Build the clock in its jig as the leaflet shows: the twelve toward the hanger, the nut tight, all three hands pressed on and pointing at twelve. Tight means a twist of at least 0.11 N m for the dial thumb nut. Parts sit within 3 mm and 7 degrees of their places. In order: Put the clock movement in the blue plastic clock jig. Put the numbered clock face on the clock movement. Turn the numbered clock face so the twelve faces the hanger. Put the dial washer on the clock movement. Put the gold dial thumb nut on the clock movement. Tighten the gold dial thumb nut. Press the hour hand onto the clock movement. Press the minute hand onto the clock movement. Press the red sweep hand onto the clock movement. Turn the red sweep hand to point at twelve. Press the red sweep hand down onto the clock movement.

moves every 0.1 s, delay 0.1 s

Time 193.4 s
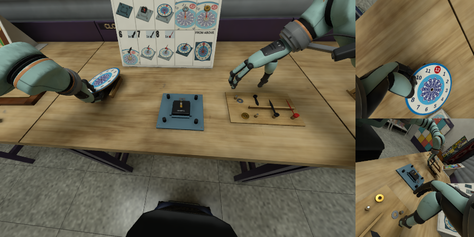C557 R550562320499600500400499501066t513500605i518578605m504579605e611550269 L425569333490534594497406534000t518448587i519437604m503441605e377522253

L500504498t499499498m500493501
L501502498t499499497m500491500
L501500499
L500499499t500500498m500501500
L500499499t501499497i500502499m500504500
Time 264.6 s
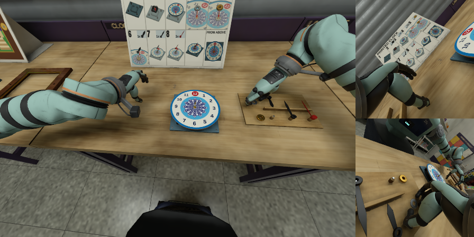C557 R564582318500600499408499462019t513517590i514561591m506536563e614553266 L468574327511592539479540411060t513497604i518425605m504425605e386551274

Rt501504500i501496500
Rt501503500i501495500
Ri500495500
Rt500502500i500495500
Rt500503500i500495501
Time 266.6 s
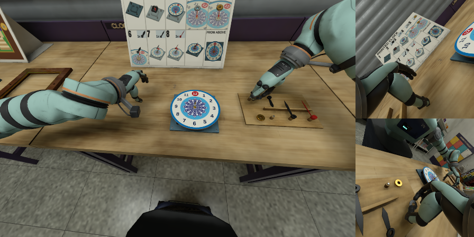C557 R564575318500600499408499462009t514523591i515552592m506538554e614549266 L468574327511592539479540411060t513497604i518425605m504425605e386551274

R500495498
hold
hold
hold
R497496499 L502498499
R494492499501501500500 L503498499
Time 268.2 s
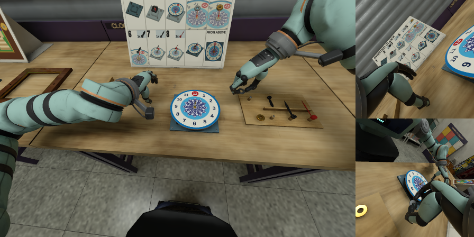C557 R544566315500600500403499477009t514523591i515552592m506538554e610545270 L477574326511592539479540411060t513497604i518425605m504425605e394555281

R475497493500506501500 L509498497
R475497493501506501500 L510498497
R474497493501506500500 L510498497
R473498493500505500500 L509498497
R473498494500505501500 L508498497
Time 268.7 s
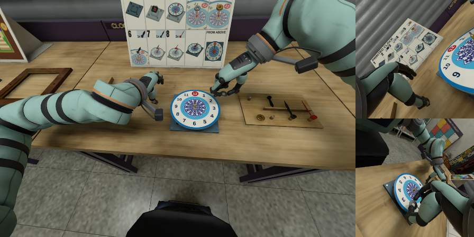C557 R530565312500600500401500488009t514523591i515552592m506538554e606545273 L483574325511592539479540411060t513497604i518425605m504425605e399557285

R474499495500506501500 L508499498
R475499496500506500500 L506499498
R475500497500505500500 L504499498
R478501498500504500500
R483502498501503501500
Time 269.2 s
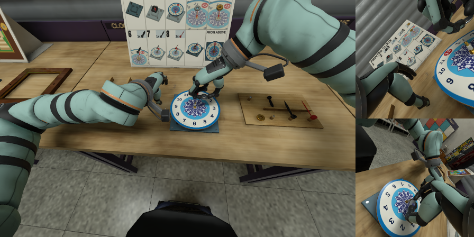C557 R516565310500600499400500498009t514523591i515552592m506538554e599545278 L486574324511592538479540411060t513497604i518425605m504425605e403558287

R488502498501502501500
R492501499500502500500
R496500499500501500500
hold
hold
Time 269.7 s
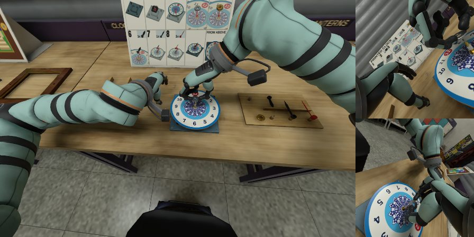C557 R511567310499600500400500501009t514523591i515552592m506538554e596546280 L486574324511592539479540411060t513497604i518425605m504425605e403558287

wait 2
R501499499
R501500498
R501501498
R501503498
R501505498
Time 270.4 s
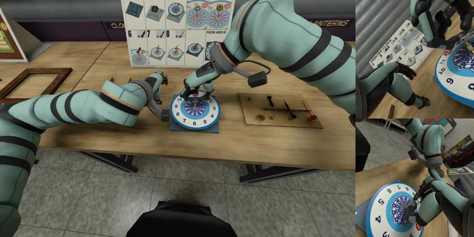C557 R511568310499600500400499501009t514523591i515552592m506538554e596546280 L486574324511592539479540411060t513497604i518425605m504425605e403558287

R501505499
R501504499
R500504498t501504498
R501503498
R501502498
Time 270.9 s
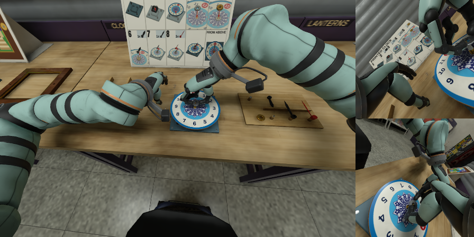C557 R511571310499600500400499501009t515523591i515552592m506538554e597548280 L486574324511592539479540411060t513497604i518425605m504425605e403558287

hold
hold
hold
hold
hold
R499499500
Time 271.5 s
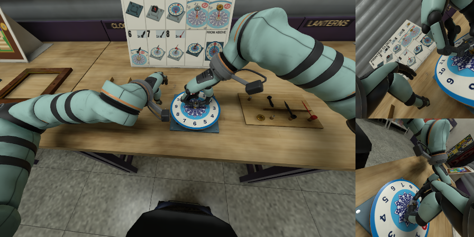C557 R512572309499600500400499501009t515524591i515552592m506538554e597549279 L486574324511592539479540411060t513497604i518425605m504425605e403558287

R498500500
R499500500
R500500500
R500501499
R500501499
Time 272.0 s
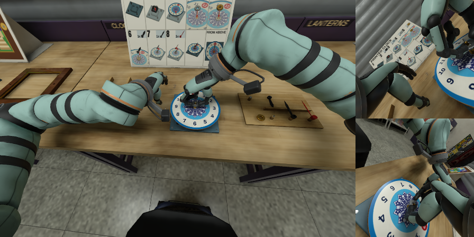C557 R511572310499600500400499501009t515524591i515552592m506538554e597549280 L486574324511592539479540411060t513497604i518425605m504425605e403558287

R500501499
R500501499
R500500499
hold
R500499499
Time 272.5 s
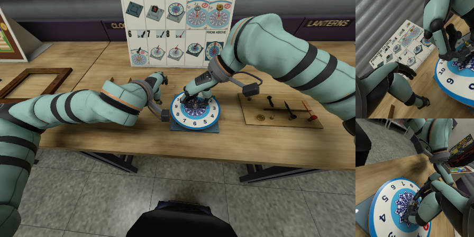C557 R511574310499600500400499501009t515524591i515552592m506538554e597550280 L486574324511592539479540411060t513497604i518425605m504425605e403558287

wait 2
R501499499
hold
R500500499
R500501498
R500501498
R500501499
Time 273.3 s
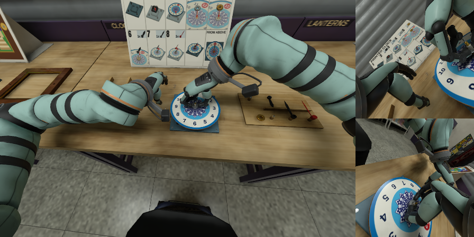C557 R511574310499600500400499501009t515524591i515552592m506538554e597551279 L486574324511592539479540411060t513497604i518425605m504425605e403558287

R500501499
hold
R500501498
hold
R501501498t499503498
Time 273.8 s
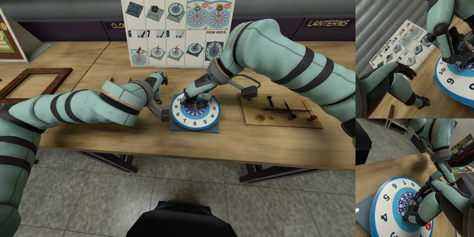C557 R511575310499600500400499501009t515524591i515552592m506538553e597551279 L486574324511592539479540411060t513497604i518425605m504425605e403558287

Rt499504498
hold
hold
Rt500502499i500498499m500500501
R501499499t501500500i500499500
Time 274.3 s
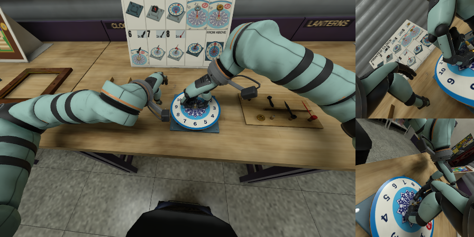C557 R511575310499600500400499501009t515524591i515552592m506538553e597551279 L486574324511592539479540411060t513497604i518425605m504425605e403558287

Rt500499500i500501500
Rt500498500i500502500
R500498499t499497500i500503500
Rt499496500i499504500
R500496499t499492501i499509500m500499503
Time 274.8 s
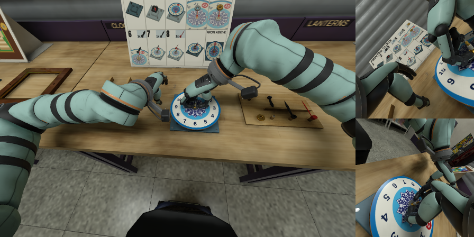C557 R511575310499600500400499501012t515522591i515554592m505538553e597551279 L486574324511592539479540411060t513497604i518425605m504425605e403558287

R499493499t499495500m500499504
R499488499t499498499m500500506
R500483499m500500505
R500480499m500499504
R500481499
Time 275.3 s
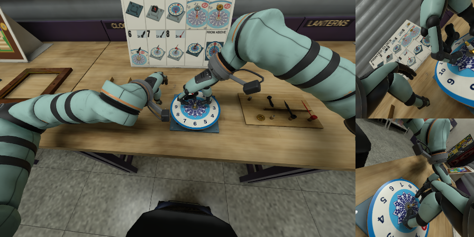C557 R511571310499600500400499501022t514516591i514562592m505537560e596548280 L486574324511592539479540411060t513497604i518425605m504425605e403558287

R500487499
Rm500500501
hold
hold
R505497498500499500500
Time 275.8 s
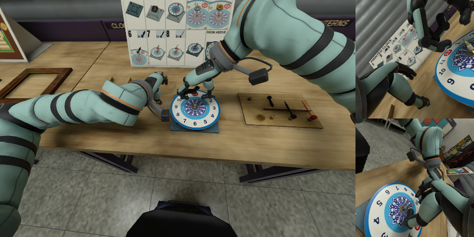C557 R511566310499600500400499501021t513516590i514563592m505536562e596545280 L486574324511592539479540411060t513497604i518425605m504425605e403558287

R510496497500498500500
R516495496500496500500
R522495495500495500500
R528496494500494500500
R533497494500493500500
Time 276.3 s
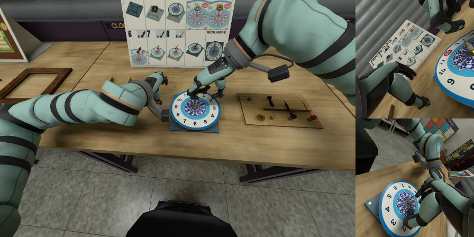C557 R519564308499600500400499495021t513516590i514563592m505536562e601545278 L486574324511592539479540411060t513497604i518425605m504425605e403558287

R535498493500492500500
R534498493500491499500
R534500493499491499500
R535502494499492500500
R534503494499492500500
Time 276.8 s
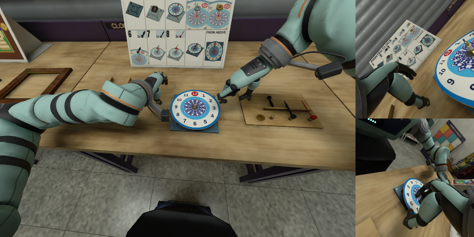C557 R538564305499600500402499479021t513516590i514563592m505536562e612545269 L486574324511592539479540411060t513497604i518425605m504425605e403558287

R533502494500491499500
R533502494500491499500
R533503494500492499500
R529504495499493499500
R522505497499495500500e504507494
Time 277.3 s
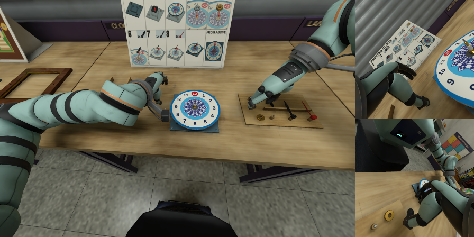C557 R556567303499600500406499465021t513516590i514563592m505536562e620545260 L486574324511592539479540411060t513497604i518425605m504425605e403558287

R514504498500498500500
R506501499
R502499499
hold
hold
hold
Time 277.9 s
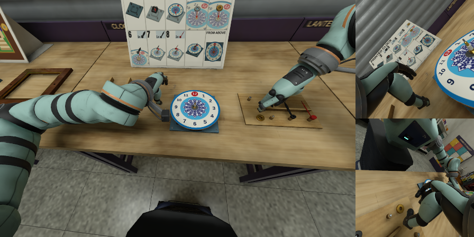C557 R562569302499600500408499462021t513516590i514563592m505536562e622546257 L486574324511592539479540411060t513497604i518425605m504425605e403558287

Rt500499503i500503504m500500503
Rt501492510i501511511m499502517
Rt501482513i502520512m499519535
Rt501477509i504521506m500546537
Ri505511502m501545524
Rt499491500m501531508
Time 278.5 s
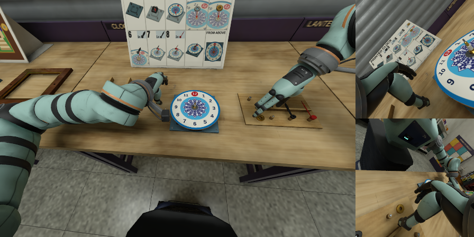C557 R561569302499600500408499462067t515496604i517586604m504565603e622546257 L486574324511592539479540411060t513497604i518425605m504425605e403558287

Rt498496499i503502500m501516500
hold
hold
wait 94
R499499499t500510501i500493501m500495500
R498501498t500516501i500487501m500489500
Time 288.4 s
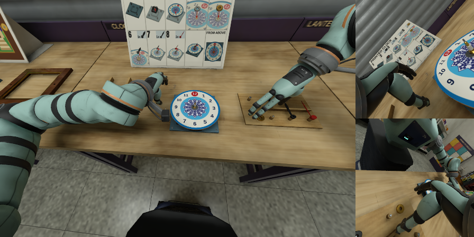C557 R561569302499600500408499462081t513490603i520589604m506589605e622546257 L486574324511592539479540411060t513497604i518425605m504425605e403558287

R499502498t500515501i500487500m500488500
R500503498t500513500i500489500m500488500
R501504498t500512500i500488500m500488500
R502505497t500506500i500489500m500488500
R501505498t500505500i500495500m500495500
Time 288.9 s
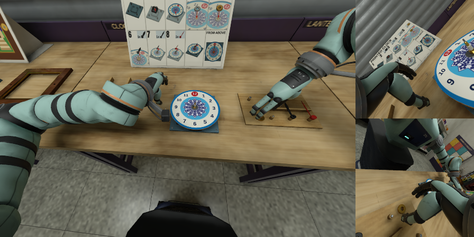C557 R561571302499600500408499462049t513510604i520570605m506573605e622547256 L486574324511592539479540411060t513497604i518425605m504425605e403558287

R501505498500501499500t500503500i500497500m500495500
R500506499t500502500m500499500
R500505499500500500500t501507499i499495499m500496499
R500504499t500501500i500499500m500499500
R499503499i500501500m500499500
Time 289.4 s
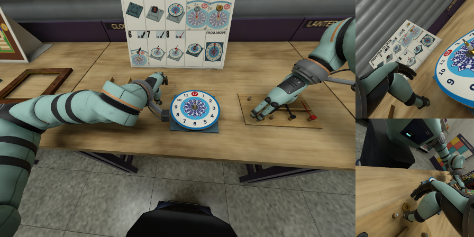C557 R562575302500600500407499462035t513516604i520562605m506565605e623549255 L486574324511592539479540411060t513497604i518425605m504425605e403558287

R499502499
R499501498
hold
hold
hold
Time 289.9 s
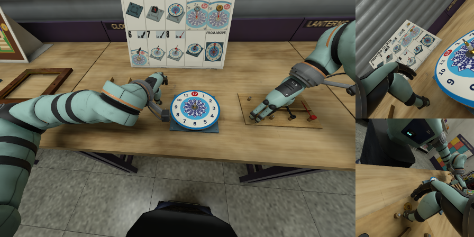C557 R562576301499600500407499462035t513516604i520563605m506564605e623550255 L486574324511592539479540411060t513497604i518425605m504425605e403558287

hold
R501499500
R501500500
R501501500
R501501499
R500501499
R499501499
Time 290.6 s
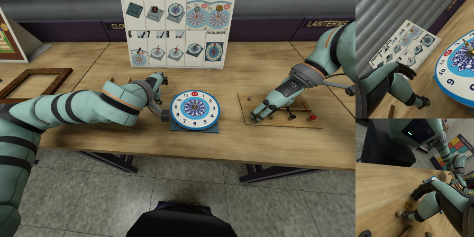C557 R563577302499600500407499462035t513516604i520563605m506564605e623551255 L486574324511592539479540411060t513497604i518425605m504425605e403558287

R499501499
R500501499
hold
R500499499
hold
Rm500499500
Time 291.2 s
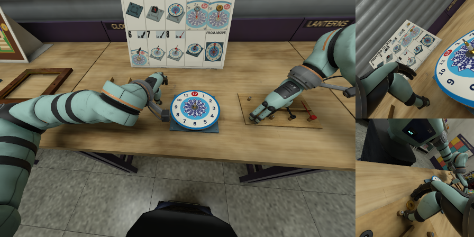C557 R563578302499600500407499462035t513516604i520563605m506563605e623551255 L486574324511592539479540411060t513497604i518425605m504425605e403558287

hold
Rt500502500i500497500m500497500
Rt500504500i500495500m500495500
hold
Rt500504500i500495500m500495500
Rt500504500i500495500m500495500
Rt500504500i500495500m500495500
Rt500504500i500495500m500495500
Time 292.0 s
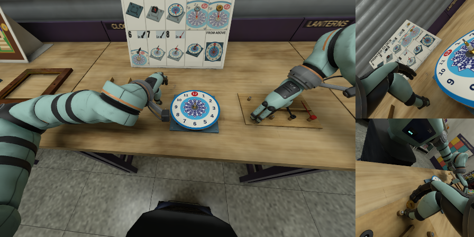C557 R563578302499600500407499462024t513520604i520557605m506556605e623551255 L486574324511592539479540411060t513497604i518425605m504425605e403558287

Rt500505500i500495500m500495500
Rt500499500i500495500m499500500
Ri500494500m500501500
Rt500508498i499498499m500496498
R500499500t501516496i499496498m500493497
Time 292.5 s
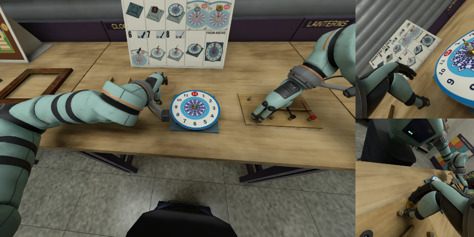C557 R563578302499600500407499462019t513521605i520551606m505554606e623551255 L486574324511592539479540411060t513497604i518425605m504425605e403558287

R500498500t502520494i498494497m500491497
R499497499t501512497i499496498m500494498
R499496498
R500496499t500509497i500497499m499495498
R501494499t501511497i499496499m499494498
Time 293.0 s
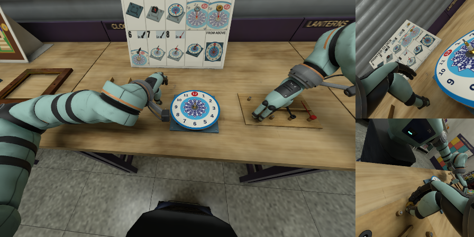C557 R563578302499600500407499462010t513527604i520549604m506551605e623551255 L486574324511592539479540411060t513497604i518425605m504425605e403558287

R500491499t501512496
R500490499i499495499
Rt500513496m500494498
R499497499
Rt501514496i499494498m500493498
